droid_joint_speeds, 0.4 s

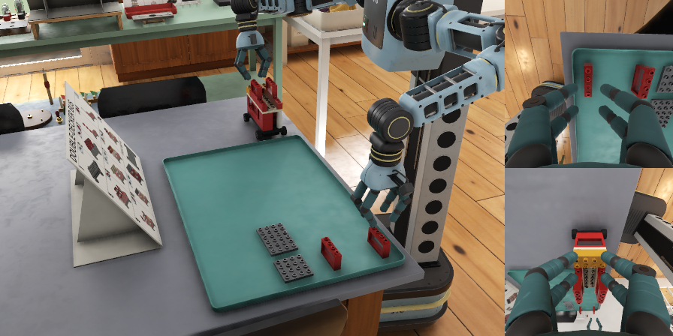R joints 59 46 -58 106 -92 91 41, 446 -125 910, -8 33 -94, -97 -22 1, 31, tips 19 -23 131, 19 24 131, -19 25 131, -19 -25 131. L joints 75 118 -93 108 -88 72 3, 250 571 854, -1 -1 -100, 97 23 -1, 30, tips 18 23 131, 19 -23 131, -19 -23 131, -19 23 131. Torso joints 657. Base. Camera 574 1417 1510, -6 -85 -52, -100 9 -3

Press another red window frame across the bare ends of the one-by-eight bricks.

[0.00, -0.03, -0.01, 0.01, -0.02, -0.01, 0.03, 0.85, 0.000, 0.015, 0.000, 0.000, -0.014, 0.000, 0.000, -0.014, 0.000, 0.000, 0.016, 0.000, -0.04, -0.04, -0.08, -0.05, -0.01, -0.12, -0.01, 0.73, 0.000, 0.000, 0.000, 0.000, 0.000, 0.000, 0.000, 0.000, 0.000, 0.000, 0.000, 0.000, 0.000, 0.000, 0.000, 0.000]
